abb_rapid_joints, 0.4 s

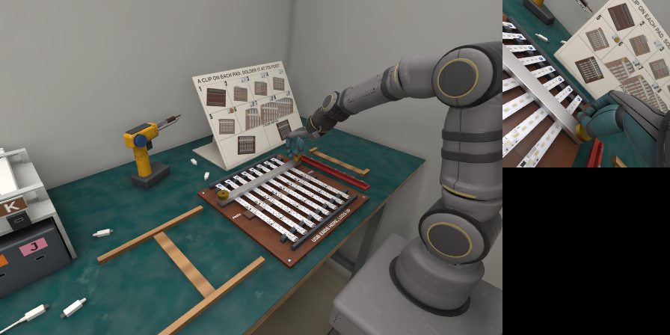R joints 3 9 -15 114 34 25 -45, 505 -86 35, 1 1 -100, 100 2 1, 0, tips 24 46 97, 17 46 104, 4 54 106. Torso joints 378. Base. Camera 58 531 450, 62 -59 -52, -68 -73 2
MoveAbsJ [3.2,9.0,-14.9,114.1,34.3,25.1,-45.4], vmax, fine, tool0;
g_MoveTo 0.0;
Set_thumb [23.9,46.3,96.9];
Set_index [17.3,46.0,103.7];
Set_middle [4.1,53.8,106.1];
Set_torso [378.3];
Set_base [0.0,0.0,0.0];

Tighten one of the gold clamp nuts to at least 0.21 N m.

MoveAbsJ [6.3,9.7,-13.3,113.1,38.9,28.3,-54.3], vmax, fine, tool0;
Set_thumb [20.2,60.4,88.8];
Set_index [16.4,25.2,93.8];
Set_middle [4.0,35.8,99.0];
